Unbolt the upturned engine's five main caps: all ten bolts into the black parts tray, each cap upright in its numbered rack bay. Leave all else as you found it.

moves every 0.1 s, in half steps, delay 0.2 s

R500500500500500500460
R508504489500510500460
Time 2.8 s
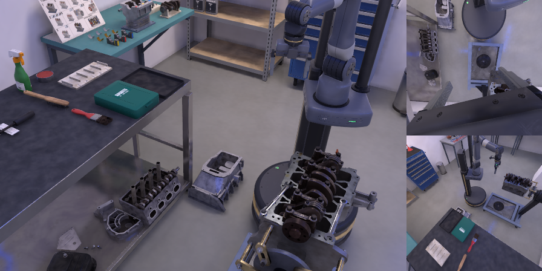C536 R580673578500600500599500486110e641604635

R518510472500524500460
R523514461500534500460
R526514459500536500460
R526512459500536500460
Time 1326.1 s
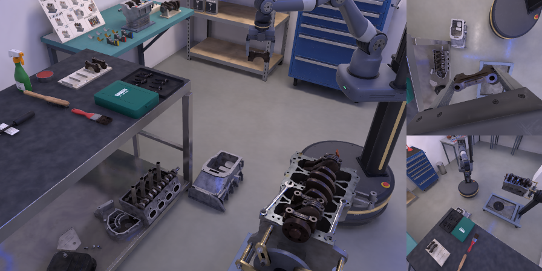C536 R562695670500600500599500489095e640632701

B532433515
B531433514
B530436514
B529437514
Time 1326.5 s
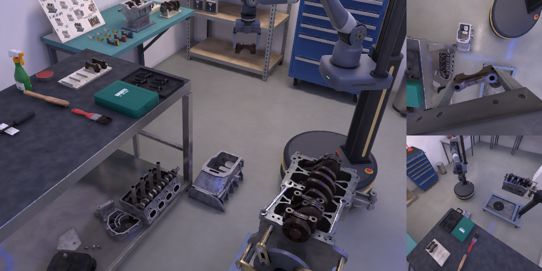C536 R548695691500600500600500494095e625632725

B528439513
B528440513
B527443513
B526445512
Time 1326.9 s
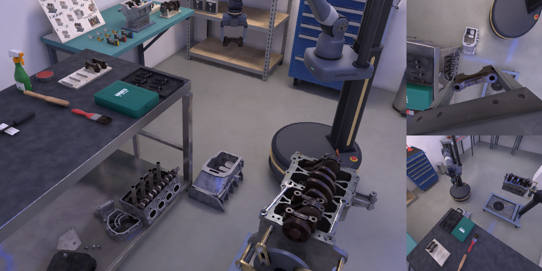C536 R535695710500600500600500498095e610632747

B524448511
B524449511
B522452511
B521454510
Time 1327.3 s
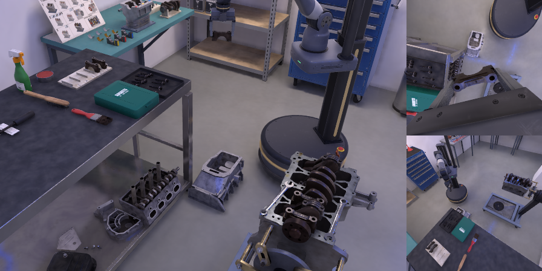C536 R522695726500600500600500501095e597632765

B520458509
B519461509
B517464508
B515467507
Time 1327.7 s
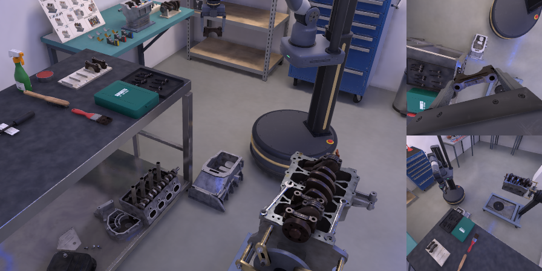C536 R510695740500600500600500505095e585632779

B513470506
B511474506
B510478505
B509482504
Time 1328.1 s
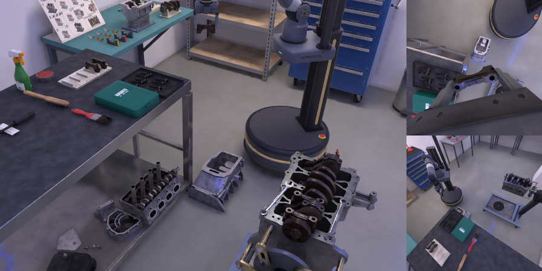C536 R504695748500600500600500506095e577632789

B507485503
B505489502
B503492502
B502496501
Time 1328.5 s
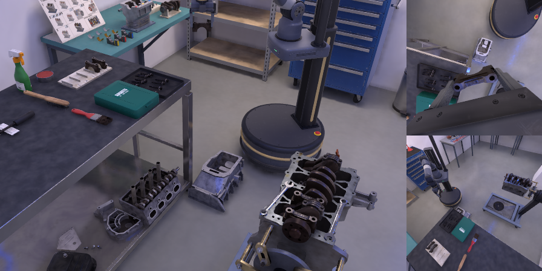C536 R499695753500600500600500507095e573632794

B502497501
B506493502
B513485503
B520477505
